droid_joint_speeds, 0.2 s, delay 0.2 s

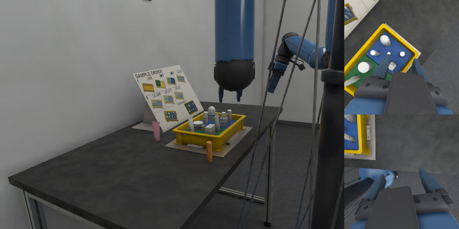R joints 22 -9 117 19 -99 -62, 404 -271 937, 24 24 -94, 70 -71 -1, 94. L joints -40 -17 120 -6 -74 10, 369 1 935, 44 -24 -87, -50 -87 0, 62. Torso joints 786. Base. Camera -478 680 1167, 87 -42 -26, -45 -89 -6

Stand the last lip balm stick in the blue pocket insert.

[0.01, 0.01, -0.02, 0.00, 0.00, -0.01, 0.00, -0.03, -0.38, 0.44, -0.01, -0.07, 0.02, 0.00, 0.000, 0.000, 0.000, 0.00]
